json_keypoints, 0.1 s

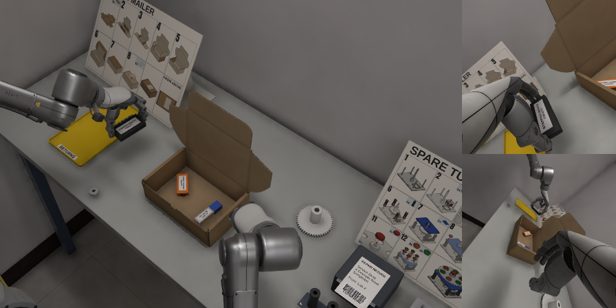R 566 -244 166, 25 8 -96, 34 93 17, 36, tips 14 25 134, 26 76 135, 7 77 135, -11 44 71. L 648 253 118, 3 0 -100, -99 10 -3, 81, tips 10 -1 134, 26 -98 135, 7 -98 135, -11 -46 60. Base. Camera 61 -630 1202, 49 42 -76, 65 -76 0
{"right": {"points": [535.3, -254.0, 281.3, 556.2, -269.6, 160.9, 575.0, -218.1, 170.3], "thumb": [14.3, 24.7, 134.0], "index": [25.6, 76.3, 135.3], "middle": [7.0, 76.6, 135.0], "ring": [-11.2, 44.0, 70.8]}, "left": {"points": [644.3, 252.4, 238.3, 597.7, 257.9, 116.9, 697.8, 247.5, 119.8], "thumb": [10.5, -1.2, 134.2], "index": [25.6, -97.9, 135.3], "middle": [7.3, -98.2, 135.2], "ring": [-10.9, -46.4, 60.0]}, "base": [0.0, 0.0, 0.000]}

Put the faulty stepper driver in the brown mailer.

{"right": {"points": [535.1, -253.8, 281.3, 556.1, -269.4, 161.0, 574.8, -217.9, 170.4], "thumb": [14.0, 24.9, 133.9], "index": [25.6, 76.3, 135.2], "middle": [7.0, 76.4, 135.2], "ring": [-11.2, 43.9, 70.4]}, "left": {"points": [635.5, 204.0, 244.1, 596.0, 208.0, 123.1, 681.4, 200.4, 125.3], "thumb": [10.5, -22.3, 134.4], "index": [25.6, -87.9, 136.3], "middle": [7.0, -89.7, 134.7], "ring": [-10.8, -46.3, 60.3]}, "base": [0.0, 0.0, 0.001]}
